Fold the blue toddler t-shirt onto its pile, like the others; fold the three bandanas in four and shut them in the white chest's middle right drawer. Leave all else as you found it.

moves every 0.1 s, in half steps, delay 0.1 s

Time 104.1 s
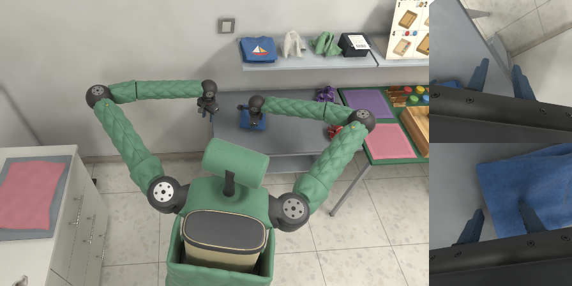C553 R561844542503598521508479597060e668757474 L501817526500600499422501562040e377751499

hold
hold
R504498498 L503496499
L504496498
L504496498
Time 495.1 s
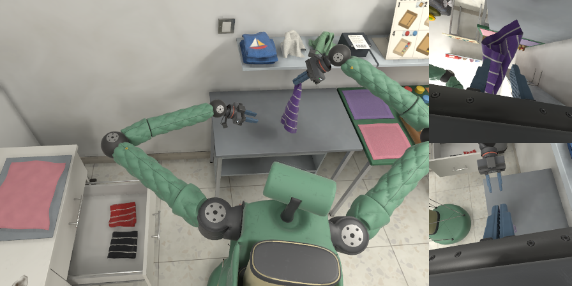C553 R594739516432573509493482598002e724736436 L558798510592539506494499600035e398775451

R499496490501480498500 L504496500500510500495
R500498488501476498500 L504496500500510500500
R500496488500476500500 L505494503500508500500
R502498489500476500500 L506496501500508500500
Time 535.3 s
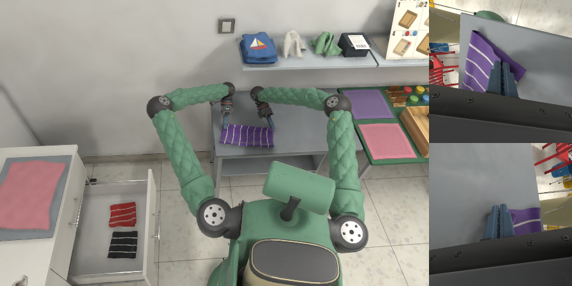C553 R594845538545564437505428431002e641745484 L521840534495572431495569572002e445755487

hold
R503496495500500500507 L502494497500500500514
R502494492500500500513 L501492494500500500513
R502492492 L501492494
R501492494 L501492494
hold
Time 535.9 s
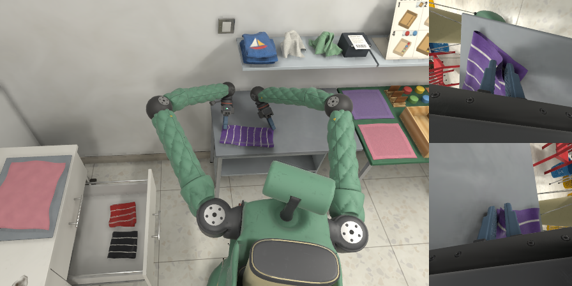C553 R594844537545564437505428431015e641744484 L521839533495572431495569572015e444755487

L500496496
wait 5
R502496497
hold
hold
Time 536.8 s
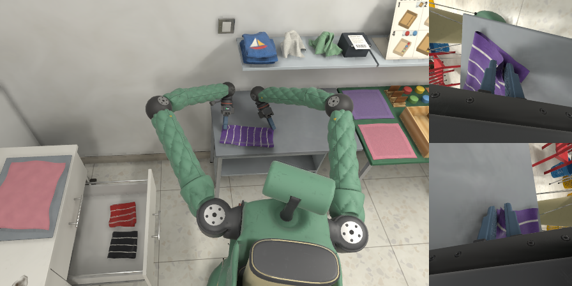C553 R594844536545564437505428431015e641744484 L521839533495572431495569572015e444755487

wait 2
R501496503 L502496504
R500496507 L504498509
R501496514 L503498514
R501496517503500499500 L503498518e531514519
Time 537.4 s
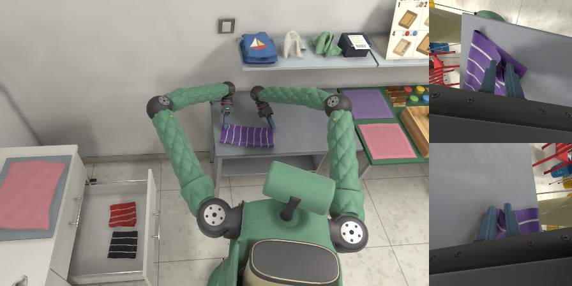C553 R594843538545563437505428431015e641744484 L522839534495572431495569572015e445755487

R501494517 L504496521503500499500e528508515
R502492520504500500500 L505494522504500500500
R503490518506500501500 L504494521504500500500
R502486515506500501504 L503492518506500501500
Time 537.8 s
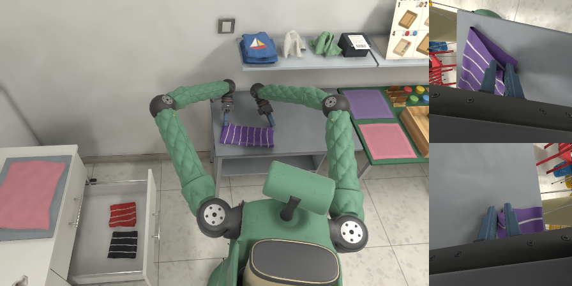C553 R594843542545565439505430429015e639746484 L522839539496573432495568573015e448755489

R501484510509502505500 L503488514510500499500
R501482506511504509500 L504484509513498498505
R503478502513506510500 L504480505513498498500
R504476500511508509500 L505476503513498498503
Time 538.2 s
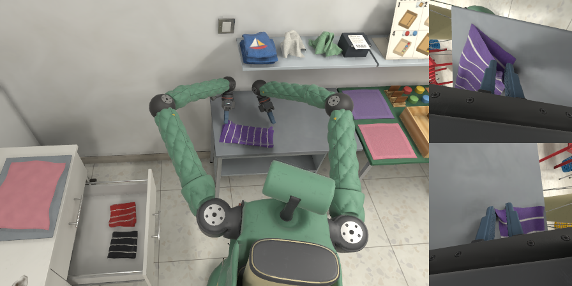C553 R594840545541571442506435424019e641743483 L523837542497578438495562578015e447754488

R504480500509506508500 L506476501510498499500
R503484499509504505500 L504482500507498500500e510494504
L503490499
R501494498
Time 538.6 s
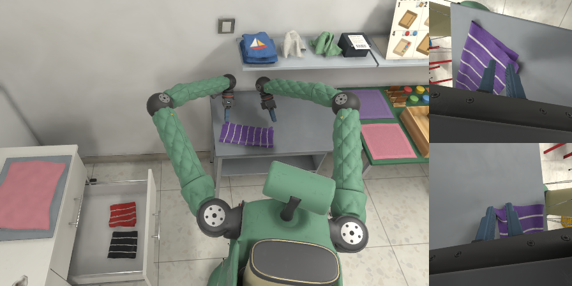C553 R594836545535577446506441420019e646739481 L523833542498582443494557582018e445750487

hold
hold
hold
hold
hold
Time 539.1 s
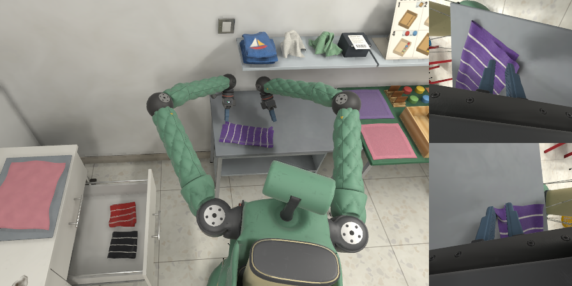C553 R594836545535576446506441420019e647738481 L523833542498582443495557582018e445750487

R504496490502496504500 L508494495504506498500
R504494482505492508505 L515494495507512497505
R505490473507488511500 L521492492511520497500
R507488466510484514504 L528490489512526496504
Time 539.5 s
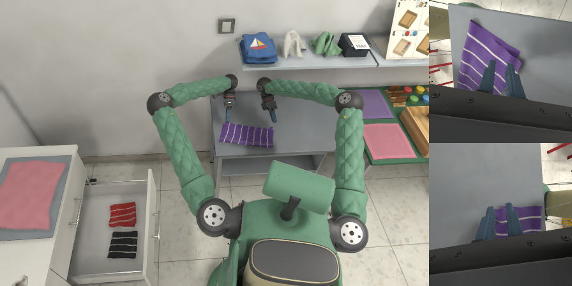C553 R595836543534579449511443419023e649736480 L525833542496584446500554584024e446749487

R508488465511482516500e537482485 L531490488512528496500
R507490466511482516500 L531492491513526494500
R504490467511484516500 L530494493513526494500e524496510
R502492466511484516503 L530494493513528494504
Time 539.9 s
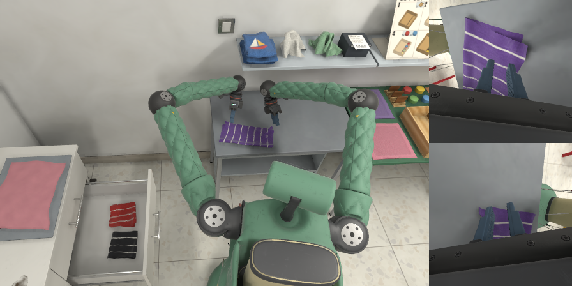C553 R595834536531586460528452417023e659729475 L530832540489589456520546587022e448747487

R502492466511482516500 L533494492514528497500
R499494467511482516505 L534494495514528497505
R497494470511482516500 L535494496513528494500
R497494470511482516500 L535494496513528494500
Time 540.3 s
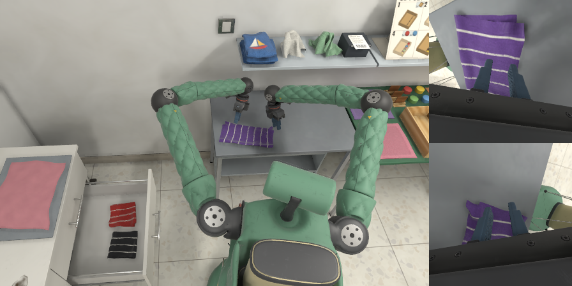C553 R595833529525593472544463418028e669725470 L537832540484593467540536584028e451745488

R496496469510480514500 L536496494510528492500e525504513
R495498471510478511503 L536496494505528491503e527508514
R495500471509478508500 L538496495502528489500e524516515
R497500470510476506500 L540498496502528489500e526518516
